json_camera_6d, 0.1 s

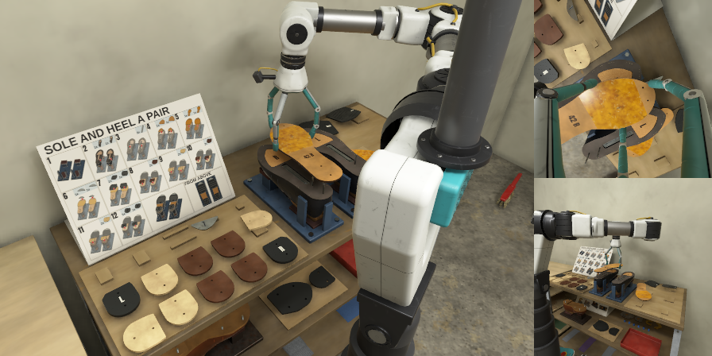R 49 -114 1182, -6 77 63, 41 -56 72, 113, tips 0 -61 199, 51 31 199, -59 34 199. Base. Camera 823, 0 -78 -62
{"arm": {"position": [0.049, -0.114, 1.182], "rotation": [-0.909, -0.303, 0.285, 0.412, -0.556, 0.722], "gripper": 0.113, "thumb": [0.000, -0.061, 0.199], "index": [0.051, 0.031, 0.199], "middle": [-0.059, 0.034, 0.199]}, "base": [0.000, 0.000, 0.000]}

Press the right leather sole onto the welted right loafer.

{"arm": {"position": [0.018, -0.102, 1.174], "rotation": [-0.947, -0.248, 0.204, 0.314, -0.581, 0.751], "gripper": 0.099, "thumb": [-0.002, -0.043, 0.199], "index": [0.028, 0.021, 0.198], "middle": [-0.030, 0.017, 0.198]}, "base": [0.000, 0.000, 0.000]}
